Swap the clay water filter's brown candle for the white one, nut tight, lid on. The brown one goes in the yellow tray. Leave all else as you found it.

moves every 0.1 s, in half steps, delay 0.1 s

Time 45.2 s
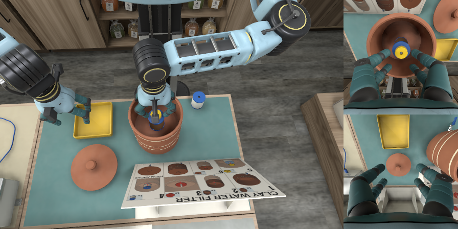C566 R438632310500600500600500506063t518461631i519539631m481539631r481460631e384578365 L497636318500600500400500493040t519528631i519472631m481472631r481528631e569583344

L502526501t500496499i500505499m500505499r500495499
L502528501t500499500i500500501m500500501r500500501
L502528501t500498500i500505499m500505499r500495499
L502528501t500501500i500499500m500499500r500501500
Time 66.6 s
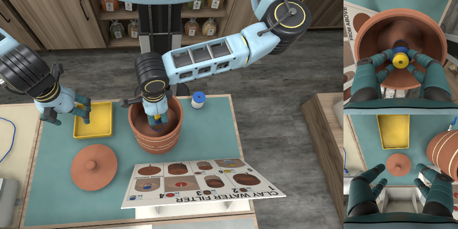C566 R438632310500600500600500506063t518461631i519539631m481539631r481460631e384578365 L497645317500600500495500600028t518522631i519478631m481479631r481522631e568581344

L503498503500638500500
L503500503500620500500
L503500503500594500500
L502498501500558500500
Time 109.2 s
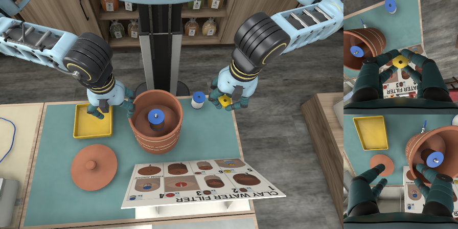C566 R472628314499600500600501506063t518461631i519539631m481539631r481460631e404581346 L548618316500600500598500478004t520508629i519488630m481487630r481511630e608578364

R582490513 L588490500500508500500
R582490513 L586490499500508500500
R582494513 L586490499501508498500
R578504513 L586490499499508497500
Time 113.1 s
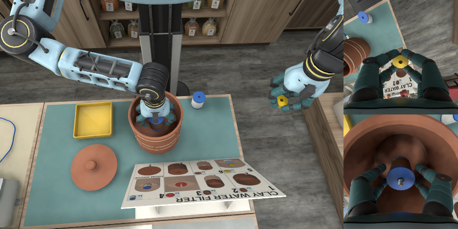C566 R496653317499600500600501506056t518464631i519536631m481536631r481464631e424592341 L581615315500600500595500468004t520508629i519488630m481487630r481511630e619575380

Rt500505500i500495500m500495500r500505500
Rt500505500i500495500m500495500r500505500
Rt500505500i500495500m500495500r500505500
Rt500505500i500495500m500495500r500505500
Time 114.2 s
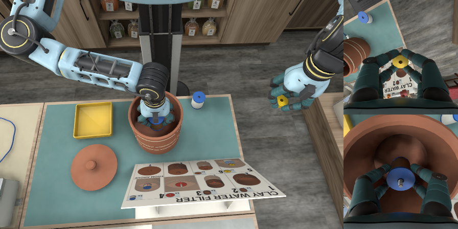C566 R496653317499600500600501506037t519474630i519527631m481526631r481475631e424592341 L581615315500600500595500468004t520508629i519488630m481487630r481511630e619575380

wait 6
R497494501
R497490501
R497486501
R499484502
R499484502
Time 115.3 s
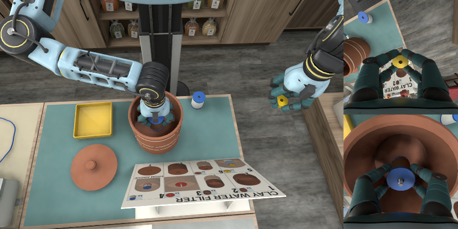C566 R496652317499600500600501506037t519474630i519527631m481526631r481475631e424592341 L581615315500600500595500468004t520508629i519488630m481487630r481511630e619575380

R499482502
R497482503t500512497i500481494m500481494r500519494
R497480503t500513496i500478493m500479493r500521493
R497482503t500515496i500476492m500476492r500523492
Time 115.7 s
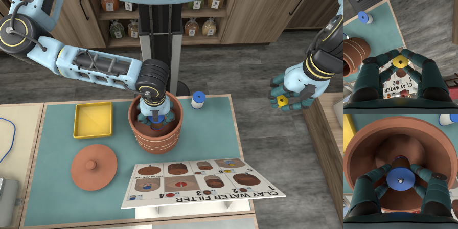C566 R496650317500600500600501506036t519474630i519527631m481526631r481475631e423591340 L581615315500600500595500468004t520508629i519488630m481487630r481511630e619575380

R497482503
R499482502
R499482502
R499482502
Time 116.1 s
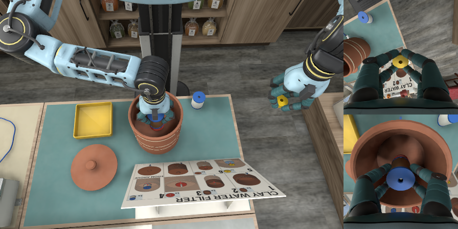C566 R496647317499600500600501506036t519474630i519526631m481525631r481475631e423590340 L581615315500600500595500468004t520508629i519488630m481487630r481511630e619575380

R497482503
R497482503
R497482503
R499482502
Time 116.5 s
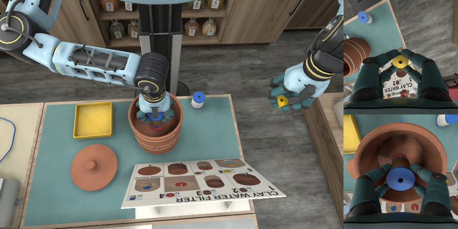C566 R496644317499600500600501506036t519474630i519526631m481525631r481475631e423589340 L581615315500600500595500468004t520508629i519488630m481487630r481511630e619575380

R499482502
R499482502
R497482503
R497482503
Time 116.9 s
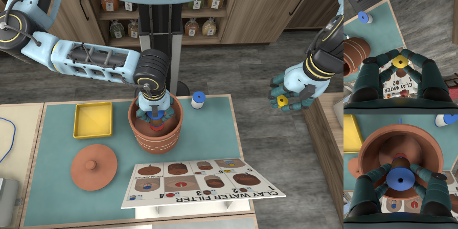C566 R496642317499600500600501506036t519474630i519526631m481525631r481475631e423588339 L581615315500600500595500468004t520508629i519488630m481487630r481511630e619575380

R497482503
R497482501
R497482501
R497482501
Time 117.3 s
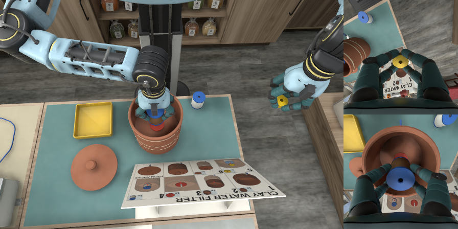C566 R496639317499600500600501506036t519474630i519526631m481525631r481475631e423587339 L581615315500600500595500468004t520508629i519488630m481487630r481511630e619575380

R497482503
R497482503t499514496i501477492m501477492r501523492
R498482504
R498482504i501476492m501477492r501523492
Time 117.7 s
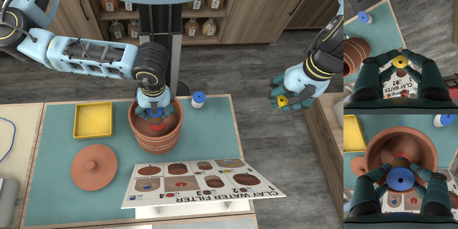C566 R496637317499600500600501506036t519474630i519526630m481525631r481475631e423586339 L581615315500600500595500468004t520508629i519488630m481487630r481511630e619575380

R499482502i501476492m501477492r501523492
R497482501i501477492m501477492r501523492
R497482501i501477492m501477492r501523492
R497482503i501477492m501477492r501523492
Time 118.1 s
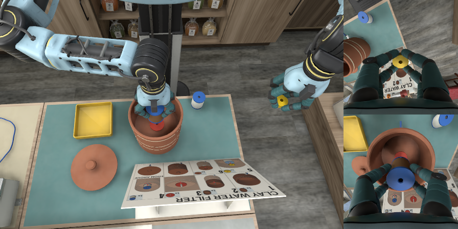C566 R496634317499600500600501506036t519474630i519526631m481525631r481475631e423585339 L581615315500600500595500468004t520508629i519488630m481487630r481511630e619575380

R497482503i501477492m501477492r501523492
R497482503i501477492m501477492r501523492
R497482501i501477492m501477491r501523491
R499482502i501477492m501477491r501523491
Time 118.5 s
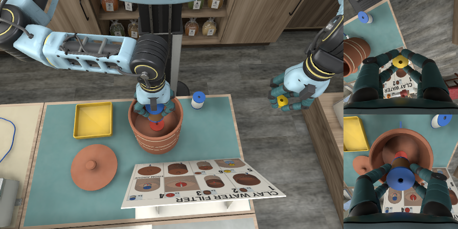C566 R496632317499600500600501506036t519474630i519526630m481525631r481475631e423584338 L581615315500600500595500468004t520508629i519488630m481487630r481511630e619575380

R499484502i501477492m501477492r501523492
R498486504i501476492m501477492r501523492
R498488504i501476492m501477492r501523492
Ri502477492m502477492r502523492
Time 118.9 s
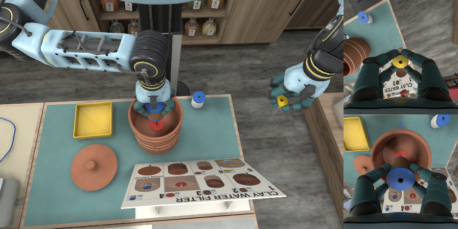C566 R496630317499600500600501506036t519474630i519526631m481525631r481475631e423583338 L581615315500600500595500468004t520508629i519488630m481487630r481511630e619575380

R497494503i502477492m502477492r502523492
Ri502476492m502477492r502523492
Ri502476492m502477492r502523492
Ri502476492m502477492r502523492
Ri502476492m502477492r502523492
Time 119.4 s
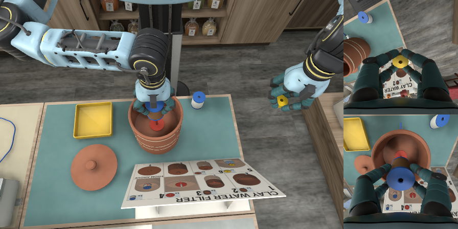C566 R496629317499600500600501506036t519474630i519526631m481525631r481475631e423583338 L581615315500600500595500468004t520508629i519488630m481487630r481511630e619575380

R499496502i502476492m502477492r502523492
R497486503i502476492m502477492r502523492
R495474502i502476492m502477492r502523492
R486462507i502476492m502477492r502523492
R472458509i502476492m502477492r502523492e477478503
R448464514i502476492m502477492r502523492e453482512
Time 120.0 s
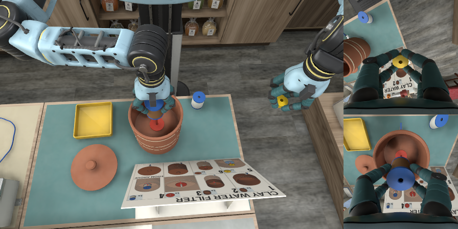C566 R495625317499600500600501506036t519474630i519526631m481525631r481475631e422581338 L581615315500600500595500468004t520508629i519488630m481487630r481511630e619575380

R426476519i502476492m502477492r502523492e433490523
R409488523i502476492m502477492r502523492e417498533
R401496526i502476492m502477492r502523492e414500540
R401500526i502476492m502477492r502523492e414496545
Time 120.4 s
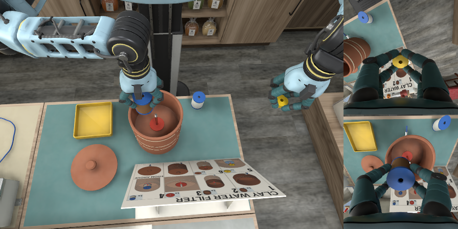C566 R484621320500600499600500506036t519474630i519526631m481525631r481475631e410580343 L581615315500600500595500468004t520508629i519488630m481487630r481511630e619575380

R403500527i502476492m502477492r502523492
R403500527i502476492m502477492r502523492
R403500527502500501500i502476492m502477492r502523492
R400500528i502476492m502477492r502523492
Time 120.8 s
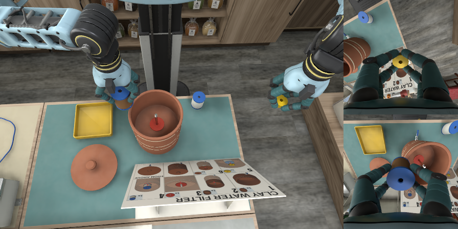C566 R469622324500600499600500506036t519474630i519526631m481525631r481475631e397579351 L580615315500600500595500468004t520508629i519488630m481487630r481511630e619575380

R400500528i502476492m502477492r502523492
R402502528i502476492m502477492r502523492
R403504527i502476492m502477492r502523492
R405512526i502476492m502477492r502523492
